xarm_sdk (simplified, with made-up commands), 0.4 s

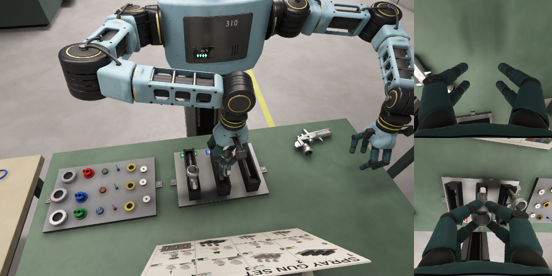R 410 -22 180, -1 -4 -100, 7 -100 4, 3, tips 22 -8 128, 19 11 130, -19 11 129, -19 -13 130. L 429 423 100, 8 -2 -100, 99 -11 8, 50, tips 19 33 131, 19 -33 131, -19 -33 131, -19 33 131. Base. Camera 783 -140 715, -63 11 -77, 16 99 1
right.set_servo_cartesian([410.2, -22.5, 179.9, 177.8, 0.7, 3.9])
right.set_gripper_position(23)
right.move_thumb(21.6, -8.1, 128.4)
right.move_index(18.6, 11.0, 129.6)
right.move_middle(-18.6, 11.2, 129.3)
right.move_ring(-18.6, -13.5, 130.1)
left.set_servo_cartesian([429.4, 423.3, 99.9, 175.2, 0.7, 83.7])
left.set_gripper_position(381)
left.move_thumb(18.6, 33.2, 130.8)
left.move_index(18.6, -33.1, 130.7)
left.move_middle(-18.6, -32.9, 130.6)
left.move_ring(-18.6, 33.0, 130.9)
base.move(0.0, 0.0, 0.0)

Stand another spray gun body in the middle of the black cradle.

right.set_servo_cartesian([409.6, -22.9, 139.8, 177.7, 0.7, 4.1])
right.set_gripper_position(0)
right.move_thumb(18.6, 8.2, 119.5)
right.move_index(18.6, -18.6, 111.0)
right.move_middle(-18.6, -15.9, 112.2)
right.move_ring(-18.6, 17.3, 111.4)
left.set_servo_cartesian([429.4, 423.2, 99.9, 175.2, 0.7, 83.7])
left.move_thumb(18.6, 32.9, 130.6)
left.move_index(18.6, -33.8, 130.7)
left.move_middle(-18.6, -33.0, 130.6)
left.move_ring(-18.6, 33.7, 130.9)
base.move(-0.1, -0.1, 0.0)
